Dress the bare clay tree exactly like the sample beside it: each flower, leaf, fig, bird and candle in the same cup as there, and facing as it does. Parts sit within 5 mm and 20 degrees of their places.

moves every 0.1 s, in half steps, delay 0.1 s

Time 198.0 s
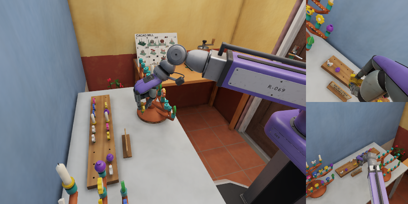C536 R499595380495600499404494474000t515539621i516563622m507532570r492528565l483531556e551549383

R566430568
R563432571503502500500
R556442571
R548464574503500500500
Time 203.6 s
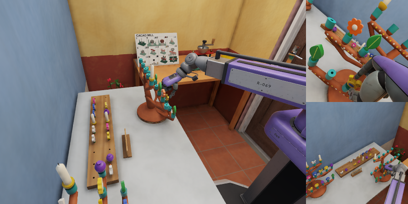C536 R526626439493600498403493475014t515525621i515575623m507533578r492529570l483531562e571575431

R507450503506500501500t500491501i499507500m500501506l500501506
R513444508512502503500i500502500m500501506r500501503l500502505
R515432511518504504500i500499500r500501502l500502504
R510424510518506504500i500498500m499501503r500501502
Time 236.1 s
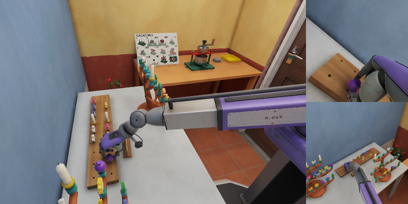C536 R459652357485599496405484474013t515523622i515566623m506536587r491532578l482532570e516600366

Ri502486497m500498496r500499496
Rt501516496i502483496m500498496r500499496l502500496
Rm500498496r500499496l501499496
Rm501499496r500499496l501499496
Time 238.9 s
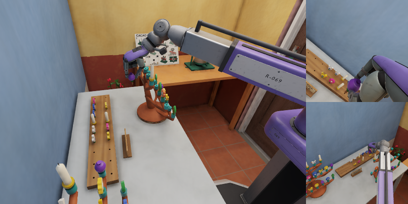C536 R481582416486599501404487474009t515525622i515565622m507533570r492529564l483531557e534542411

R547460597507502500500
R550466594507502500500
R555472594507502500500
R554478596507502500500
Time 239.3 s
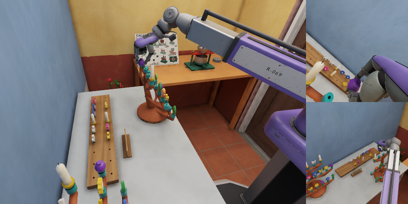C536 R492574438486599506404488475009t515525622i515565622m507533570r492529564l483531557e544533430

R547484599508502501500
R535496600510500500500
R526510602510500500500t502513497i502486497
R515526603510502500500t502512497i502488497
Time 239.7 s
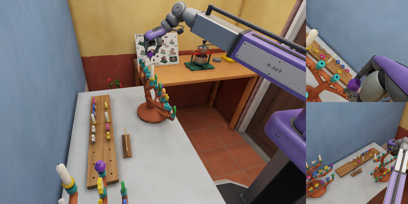C536 R500573457485598512404488474009t515525622i515565622m507533570r492529564l483531557e550532442

R502538602508502501500t502513497i502486497
R490548599504502499500t501515496i502485497
R484554595496500498500t501516495i502484496
R481558590489500495500
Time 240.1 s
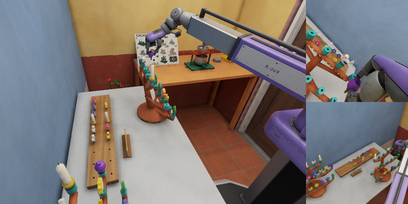C536 R500581478485598515404489475009t515525622i515565623m507533570r492529564l483531557e550537459

R478558582484498494500
R479552570482498496500
R483544552482498496500
R490536534488500497500
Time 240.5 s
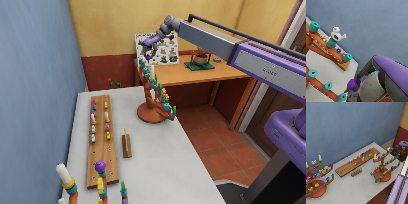C536 R496593494488599503404489475009t515525622i515565623m507533570r492529564l483531557e543547481

R497528520493500497500
R500516507497500500500t501511498i502489498
Rt500507499i501493499l500500501
Rm500500502r499501499l500500502
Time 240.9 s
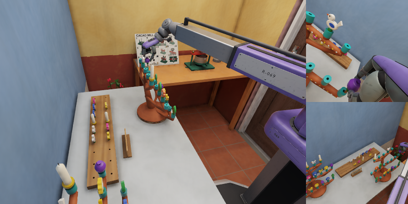C536 R495599498490599497404489475009t515525622i515565623m507533570r492529564l483531557e541553489

Rt501508498r499501500l500500503
Rm500500503l501500503
hold
hold
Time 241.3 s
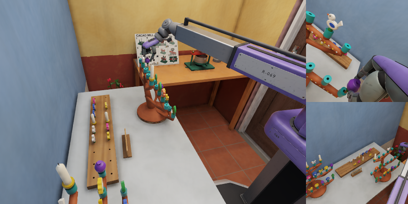C536 R495599498490599497404489475010t515524622i515565623m507533573r492530566l483531558e541553489

R500498497
R499498496
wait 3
R500498497500500503500
R500502497497500510500
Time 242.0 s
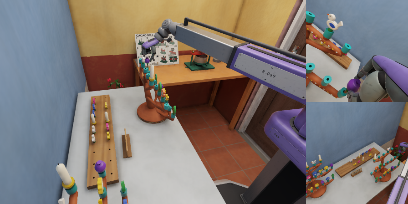C536 R495599497490599497404489475010t515524622i515565623m507533573r492530566l483531558e540553489

R500506497497500512500
R500506497
R500508497
R500508497
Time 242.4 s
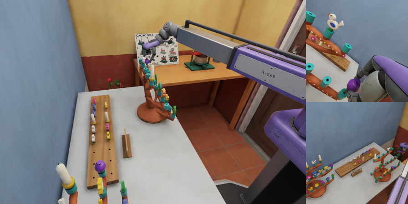C536 R494600497484599496405483475010t515524622i515565623m507533573r492530566l483531559e543556489

R500508497
R500508497
R500510497
R500508497
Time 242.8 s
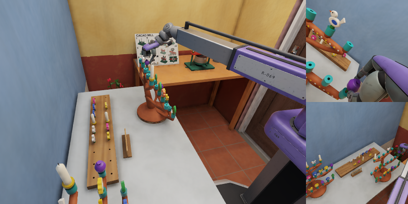C536 R494602497484599496405483475010t515524622i515565623m507533573r492530566l483531558e542558489

R500504497
hold
hold
Ri501494499r500500499
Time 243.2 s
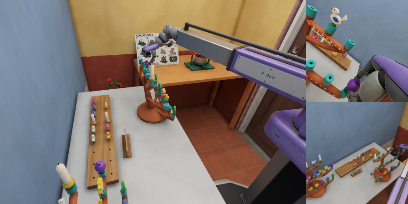C536 R494604497484599496405483475010t515524622i516565623m507533573r492530566l483531558e542559489

R502500499t500504499i500497499l500500501
Rt500499500i499500500r500500499l500500499
R502500499i500501500r500500499l500500499
Rt500499500r499500500l501500500
Rt500499500r499500500l500500501
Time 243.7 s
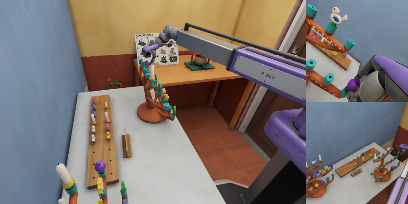C536 R494604497484599496405483475012t515522622i515566623m507533573r492530566l482531558e543560489

R502496496t500498500i500501500r500500501
R502488496t500495500i500505500m500500501r500500501l500500502
R502480496t500493500i500511500m500501507r500500505l501500506
R502470499t500493500i499511500m499502508r500501507l500501505
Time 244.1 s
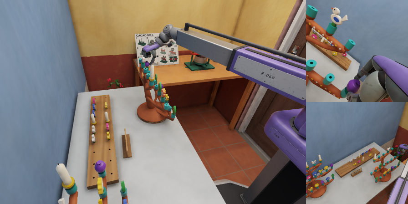C536 R494604497484599496405483475015t515520622i515568623m507533574r492529567l482531559e543559489

R503468500t500497500r500501507l500501507
R503476500i500503500m499502504
Rt500501500m500501503r500501504l500501506
Rm500501503
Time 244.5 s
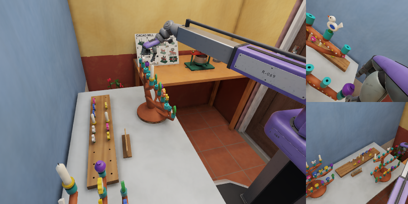C536 R495598497484599496405483475027t515515622i515579623m506535582r492530575l482531567e543554489

Rt500501500m500501503
hold
R497494492t500503500i500496500m500501502
R488484487t500506500i500493500
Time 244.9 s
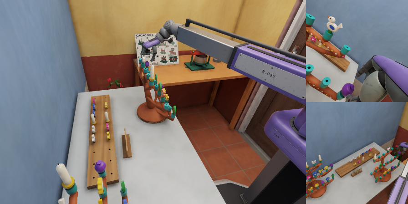C536 R495598497484599496405483475027t515516622i515579623m506536585r492531578l482532570e543554489

R472476478507502503500t500509500i500495500m500500501
R454474467515504504500t500508500i499496500
R437478454523504505500t500503500i499496500
R422484443532504507500t500503500i500495500
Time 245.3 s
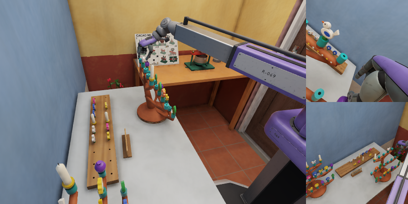C536 R487594493482598503404484476015t515524622i515572623m506536587r492531578l482532570e539551484

R415490433529504506500t501505499i501495500r500500499
R415494426520502503500t500501500i500499500r499500500
R422496418510502500500
R426498408506500498500t500499500
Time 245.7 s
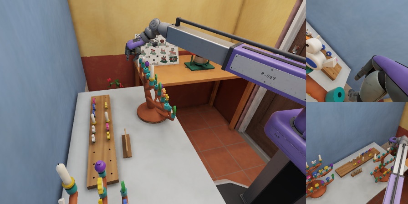C536 R470593480480596519404486475010t515527622i515568623m506536587r491531578l482532570e525549465

R433502403503500498500
R434510397503500498500r501500500
R438514397506500498500
R440510395509500499500
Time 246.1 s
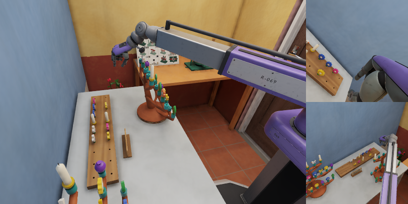C536 R455594460483596522404489475011t515527622i515569623m506536587r491531578l482532570e512550447

R442508399510500500500
R445508399513500501500
R445510399516500501500
R445510399518500502500
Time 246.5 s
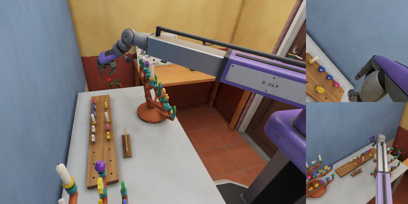C536 R443596440483594530404491474011t515527622i515569623m506536587r492531578l482532570e500552426

R446518408518500502500
R454528425516500501500l500500501
R462548451516500501500
R469572473514500502500
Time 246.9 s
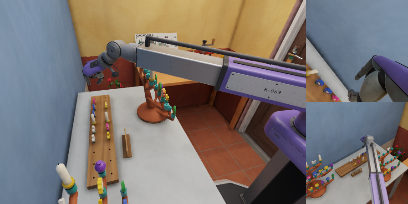C536 R432602423483589541404494474011t515527622i515569623m506536587r492531578l482532570e491556406

R475592493513500501500
R483604510511500502500
R487604517511500502500
R487600519
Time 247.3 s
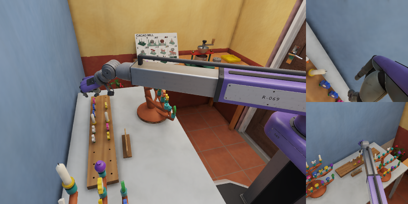C536 R426621423483585549404496473011t515527622i515569623m506536587r492531579l482532571e485573400

R484588516503500500500
R489572513
R496554508
R499536506
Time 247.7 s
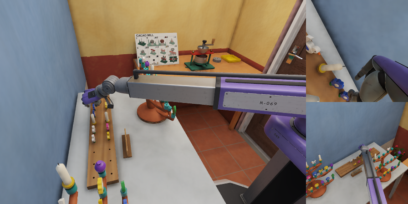C536 R423639426483584551404497473011t515527622i515569623m506536587r492531579l482532571e482590402

R502522503
hold
hold
hold
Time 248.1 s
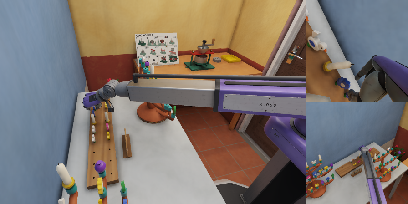C536 R423643426483584551404497473011t515527622i515569623m506536587r492531579l482532571e481595403

hold
hold
R501496502
hold
hold
R503498500
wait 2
R502512499t500503500i501495499
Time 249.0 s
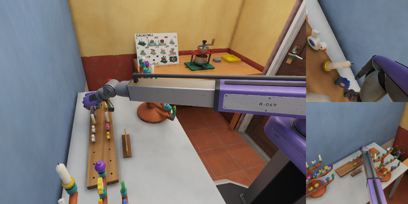C536 R423643427483584551404497473011t515527622i515569623m506536587r492531579l482532571e481595403

R500528497t500505500i501494499
R503536498
R503534498t500504500i500501500
R503524500t500504500
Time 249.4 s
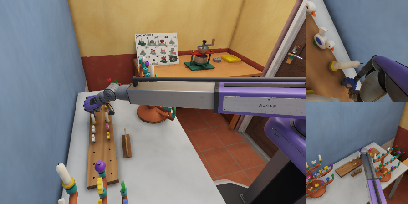C536 R423649426483584551404497473003t515531622i516563622m506536587r492531579l482532571e481599403

R503518500t500504500
Rt499504500i499506501
Rt499504500
Rt500504500
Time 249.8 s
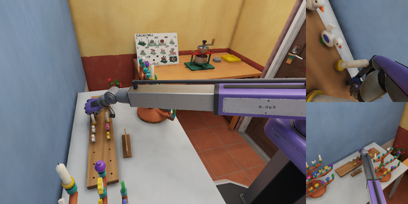C536 R424652426483584551404497473001t515536622i515569623m506536587r492531579l482532571e481603403

Rt500504500
Rt500504500
Rt500504500
Rt500504500
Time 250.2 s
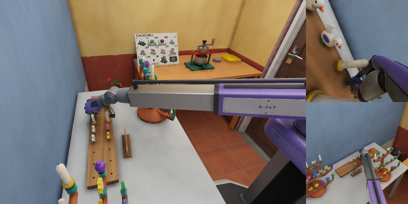C536 R424652426483584551404497473000t515540622i515571623m506537587r492531579l482532571e481603403

Rt500501499i500495500
Rt500506497i501490499m500499498r500499498l501500499
Rt500502499i501496500m500499500r500500499l501500500
Rt500503500i501497500
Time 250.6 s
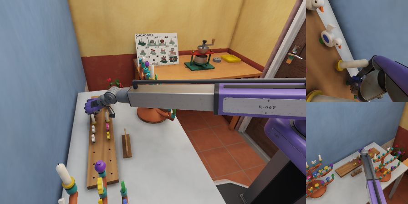C536 R424652426483584551404497473000t515541622i516564622m506537587r492531578l482532570e481603403

Rt500503499i500496500m500499500
Rt501509496i501489498m500498496r500499496l501500498
Rt501515493i502485496l501499496
Rm500498496r500499496l502499496
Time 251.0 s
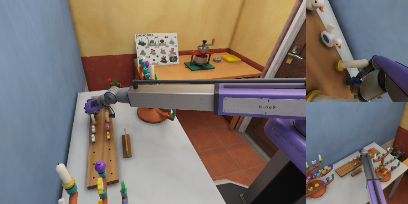C536 R424652426483584551404497473000t516540622i516561622m506536586r492531576l482532569e481603403

Rt501517493i502486496m501498496r500499496l502499496
Rm501498496r500499496l501499496
Rm500498496r500499496l501499496
Rt501516493m500498496r500499496l501500496
Rm500498496r500499496
Rm500498496r500499496l500500498
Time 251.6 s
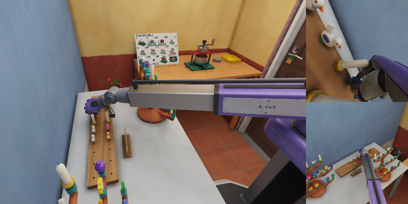C536 R424652426483584551404497473000t516541622i516561622m506535583r492529569l484530560e481603403

R500490500m500498496r500499496l500500498
R500480500
R502470499m501499496r499500497l500501499
R503462498
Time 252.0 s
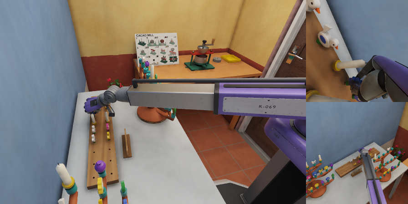C536 R423650426483584551404497473000t516541622i516561622m506534581r492528566l483530558e481602403

R511454495m501499496r500500497l500501499
R521444488
R536432479m500499496r500501498
R549420472
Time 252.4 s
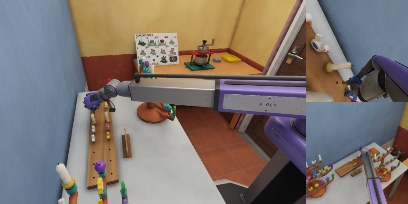C536 R426640425483584551404497473000t516541622i516561622m507534579r492528564l483531557e483594402

R559412472m500499496
R563410475m500499496
R564410479
R566408482501502502500m500499496
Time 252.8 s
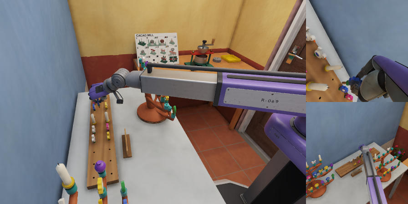C536 R439621418482584551404496473000t515541622i516561622m507533574r492529564l483531556e498575395

R569412487
R575416491m500499497
R577418501
R578422513498500501500
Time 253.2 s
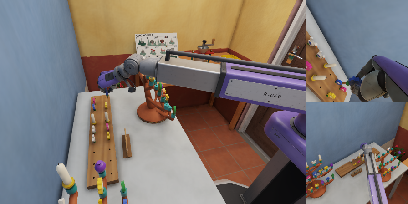C536 R454603416482584552404495474000t515541622i516561622m507533571r492529564l483531556e513561393

R583428527
R586436537
R586444544500502500500
R583448547
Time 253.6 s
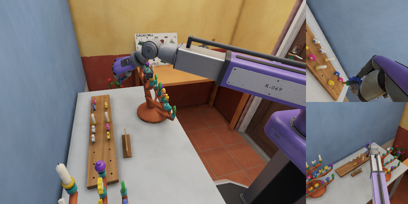C536 R469591422481584551404494474000t515541622i516561622m507532571r492529564l483531556e525552396

R584448548
R587448546
R591452545500502500500
R593460544
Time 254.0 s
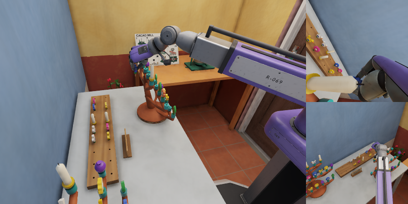C536 R486581431481584551404494474000t515541622i516561622m507532571r492529564l483531556e541544402

R581480538
R567502535
R555530542500502500500
R545552552
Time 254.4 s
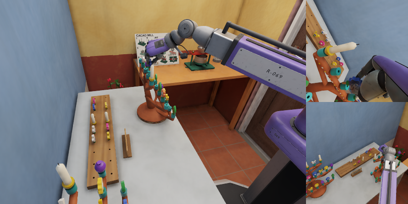C536 R504580440481584552403493475000t515541622i516561622m507532571r492529564l483531556e559542409

R531562557
R519560558
R510554552500500500500
R505548541
